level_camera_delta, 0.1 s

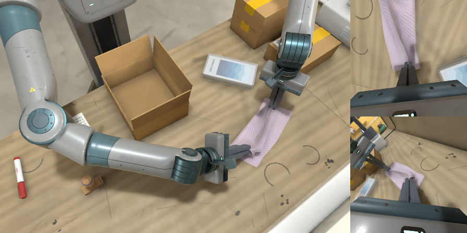R 207 765 308, 72 57 39, -1 58 -82, 2. L 331 788 481, 9 99 -6, -80 11 59, 3. Camera 809, -1 88 48, 100 1 0

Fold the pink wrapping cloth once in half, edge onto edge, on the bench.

R501501499500500500498 L500505500507500510497
